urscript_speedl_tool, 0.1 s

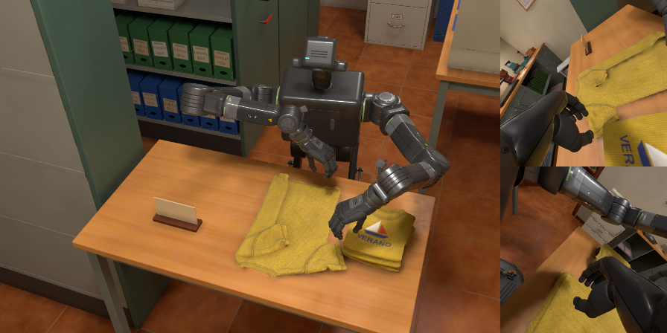R 177 1151 1362, 0 100 1, 94 1 -33, 29, tips 15 25 124, 21 69 126, 4 69 125, -12 69 121, -28 71 109. L 223 1127 1069, 0 100 1, 100 0 -6, 29, tips 15 -25 124, 21 -69 125, 4 -69 125, -13 -69 122, -28 -71 109. Base. Camera 1260, -3 64 77, 100 5 0

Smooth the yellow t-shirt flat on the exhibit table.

speedl(in_tool([0.005, 0.130, 0.083, -0.03, 0.00, -0.07]), a=5) # right
rq_move(179) # right
set_thumb([0.000, 0.000, 0.000]) # right
set_index([0.000, 0.000, 0.000]) # right
set_middle([0.000, 0.000, 0.000]) # right
set_ring([0.000, 0.000, 0.000]) # right
set_little([0.000, 0.000, 0.000]) # right
speedl(in_tool([-0.062, -0.025, 0.096, 0.00, 0.00, 0.00]), a=5) # left
rq_move(178) # left
set_thumb([0.000, 0.000, 0.000]) # left
set_index([0.000, 0.000, 0.000]) # left
set_middle([0.000, 0.000, 0.000]) # left
set_ring([0.000, 0.000, 0.000]) # left
set_little([0.000, 0.000, 0.000]) # left
set_base([0.000, 0.000, 0.00])
